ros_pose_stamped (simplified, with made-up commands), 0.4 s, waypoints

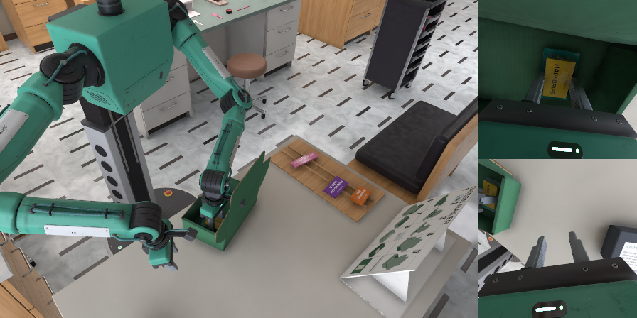R 514 -417 173, 9 17 -98, 56 -83 -9, 40. L 494 -163 21, 0 0 -100, -3 -100 0, 44. Base. Camera 894 -756 1014, -33 64 -69, 88 47 1
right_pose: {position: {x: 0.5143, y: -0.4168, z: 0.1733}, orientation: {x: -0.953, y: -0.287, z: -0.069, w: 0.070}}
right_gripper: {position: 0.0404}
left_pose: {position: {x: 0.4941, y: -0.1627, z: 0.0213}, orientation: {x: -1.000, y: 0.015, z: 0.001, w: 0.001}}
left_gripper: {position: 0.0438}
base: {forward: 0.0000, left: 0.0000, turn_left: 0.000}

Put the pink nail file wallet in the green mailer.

right_pose: {position: {x: 0.5136, y: -0.4166, z: 0.1734}, orientation: {x: -0.953, y: -0.285, z: -0.067, w: 0.071}}
left_pose: {position: {x: 0.4941, y: -0.1627, z: 0.0173}, orientation: {x: -1.000, y: 0.015, z: 0.000, w: 0.001}}
left_gripper: {position: 0.0558}
